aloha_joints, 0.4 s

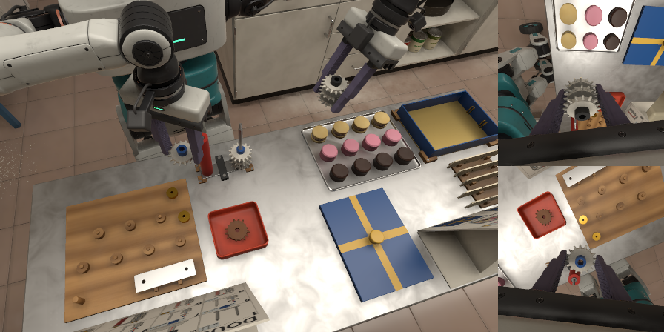R joints 118 20 -90 97 -63 96 -61, 392 -41 1075, 0 0 -100, -65 -76 0, 56. L joints -22 109 41 106 133 -87 125, 381 298 1083, 4 -42 -91, 100 8 0, 56. Torso joints 329. Base. Camera 741 -61 1573, -46 22 -86, 40 92 2
[-0.392, 1.897, 0.724, 1.859, 2.313, -1.521, 2.181, 0.44, 2.053, 0.350, -1.569, 1.688, -1.097, 1.678, -1.064, 0.44, 0.329, 0.000, 0.000, 0.000]

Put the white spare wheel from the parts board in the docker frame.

[-0.393, 1.896, 0.723, 1.860, 2.312, -1.518, 2.181, 0.37, 2.076, 0.109, -1.556, 1.556, -1.066, 1.634, -0.960, 0.36, 0.330, 0.000, 0.000, 0.000]
